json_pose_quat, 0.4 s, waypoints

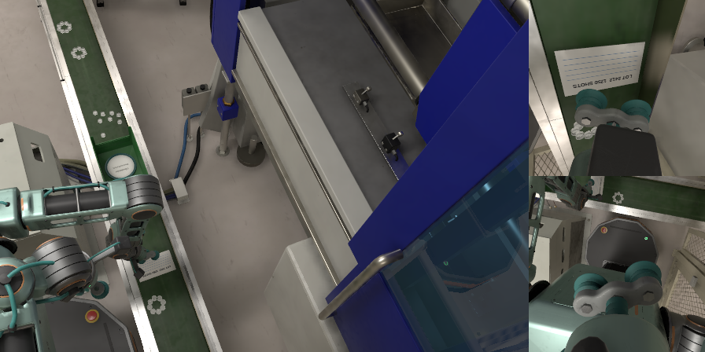R 278 -34 786, 10 14 -99, 42 -90 -8, 40. L 411 212 85, 40 -4 -92, 90 -19 40, 40. Camera 355 -349 1723, 29 38 -88, 91 -39 13
{"right": {"position": [0.278, -0.034, 0.786], "rotation": [0.056, -0.974, -0.211, -0.063], "gripper": 0.040}, "left": {"position": [0.411, 0.212, 0.085], "rotation": [0.144, 0.759, 0.619, 0.144], "gripper": 0.040}}

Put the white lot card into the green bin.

{"left": {"position": [0.411, 0.208, 0.084], "rotation": [0.147, 0.759, 0.618, 0.143]}}
